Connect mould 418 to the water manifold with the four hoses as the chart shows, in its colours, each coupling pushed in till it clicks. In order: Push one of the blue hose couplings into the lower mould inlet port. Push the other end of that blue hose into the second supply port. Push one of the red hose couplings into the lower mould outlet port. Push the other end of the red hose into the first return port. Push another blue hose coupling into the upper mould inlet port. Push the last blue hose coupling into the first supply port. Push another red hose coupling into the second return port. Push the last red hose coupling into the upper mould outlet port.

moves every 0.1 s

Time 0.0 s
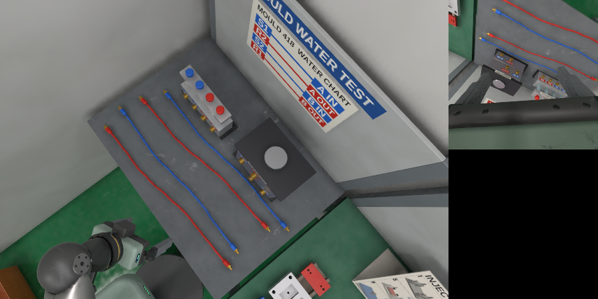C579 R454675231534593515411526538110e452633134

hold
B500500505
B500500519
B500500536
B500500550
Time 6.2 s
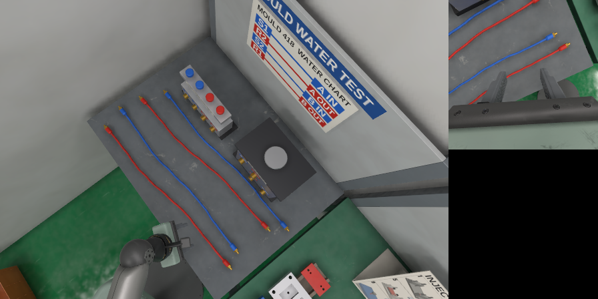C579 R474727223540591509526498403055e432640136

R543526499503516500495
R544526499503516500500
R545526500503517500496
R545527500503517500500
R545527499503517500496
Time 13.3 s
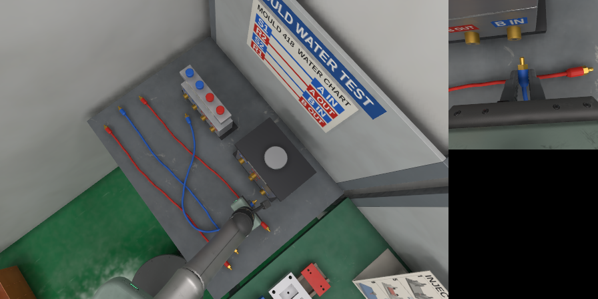C579 R526773247524593526561506421016e459662184

R501500507
R500500502
hold
hold
R504500504
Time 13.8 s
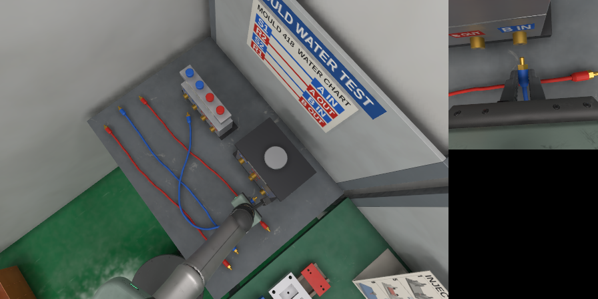C579 R526773249525593527561507421016e460663185

R509500508
R511500509
R510499507
R509500507
R509500507
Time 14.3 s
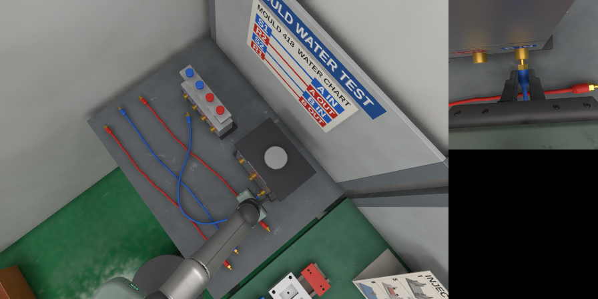C579 R531773253524593526561507421016e463666187

R510500508
R511500509
hold
R506501505
R502501502
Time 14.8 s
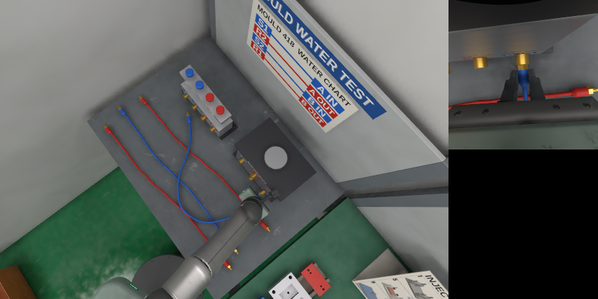C579 R532773254523594525561507421016e464668188

R499501500
R499501499
hold
hold
R499500499500500500516
hold
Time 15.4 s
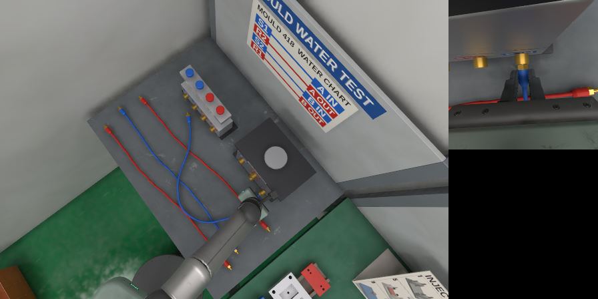C579 R532773254525593527561507421028e463667188

hold
hold
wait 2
R498494498
R494487496
R486482499500498500500
